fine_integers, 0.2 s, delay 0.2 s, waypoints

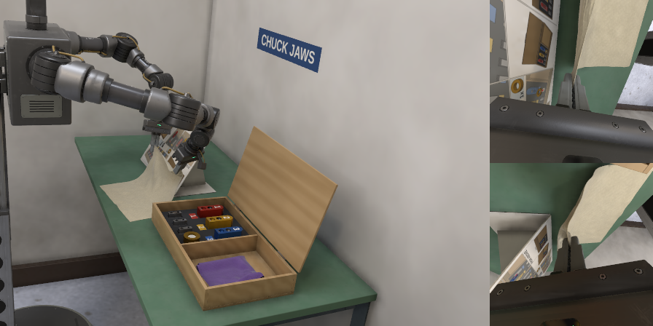R 520 -114 158, -22 48 -85, -91 -42 -1, 2. L 511 179 135, -17 -22 -96, -98 1 17, 2. Base. Camera -77 -1770 880, 44 83 -35, 90 -43 12
52015,-11381,15839,-23278,14827,6650,180,51093,17879,13466,20335,-20110,490,183,0,0,0

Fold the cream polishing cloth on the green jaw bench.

48875,-11000,17839,-23209,14802,6671,17,47954,18260,16466,20367,-20156,562,31,2,0,5
